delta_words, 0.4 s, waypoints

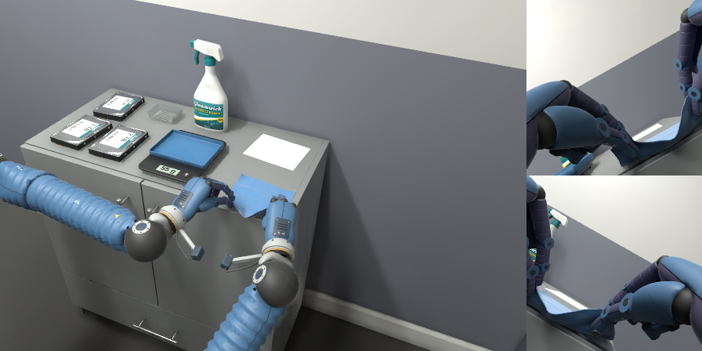R 56 666 761, -3 51 86, 19 -84 51, 0, tips 16 29 144, 15 44 143, 6 37 76, -9 36 57. L -46 668 800, 60 51 62, -19 84 -50, 0, tips 18 -27 144, 19 -42 143, 6 -37 67, -9 -36 58. Camera 1502, 3 60 80, 100 -5 0

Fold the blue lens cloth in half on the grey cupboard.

R right 3 up 12 away 6 tipnear 8 tipleft 3t499514499i502486493m501500496r500500500 L right 3 up 13 away 7 tipnear 9 tipleft 3t498487499i500513493m500501499r500500500
